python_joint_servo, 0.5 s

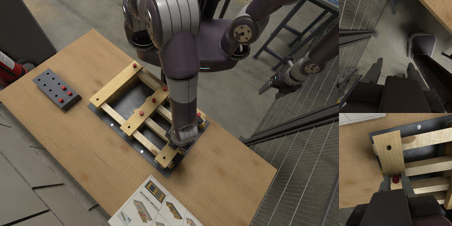R joints -24 42 17 93 1 29 59, 443 -17 115, -1 0 -100, -59 -81 0, 31. L joints 59 13 28 129 0 10 -71, 188 404 156, 0 0 -100, -20 -98 0, 69. Torso joints 785. Base. Camera 562 -85 768, -36 4 -93, -6 100 7
right.servo_j([-0.418, 0.727, 0.295, 1.619, 0.011, 0.502, 1.037])
right.gripper.move(0.031)
left.servo_j([1.035, 0.232, 0.484, 2.245, -0.002, 0.183, -1.238])
left.gripper.move(0.069)
torso.move(0.785)
base.move(0.000, 0.000, 0.000)

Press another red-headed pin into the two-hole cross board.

right.servo_j([-0.384, 0.624, 0.299, 1.702, 0.011, 0.519, 1.003])
left.servo_j([1.035, 0.230, 0.484, 2.246, -0.002, 0.182, -1.237])
